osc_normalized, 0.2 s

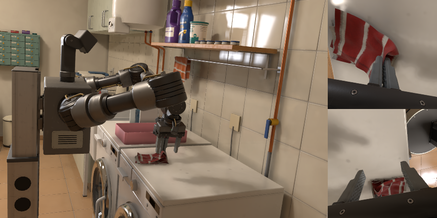R 435 -251 971, 0 22 -98, -100 0 0, 70. L 491 -60 902, -11 -5 -99, 99 -6 -10, 4. Base. Camera -46 -1429 1375, 35 92 -18, 94 -34 8

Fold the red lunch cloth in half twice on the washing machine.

[0.000, 0.000, 0.000, 0.000, 0.000, 0.000, -0.28, 0.007, 0.003, -0.050, -0.005, -0.013, 0.000, 0.90, 0.000, 0.000, 0.000]
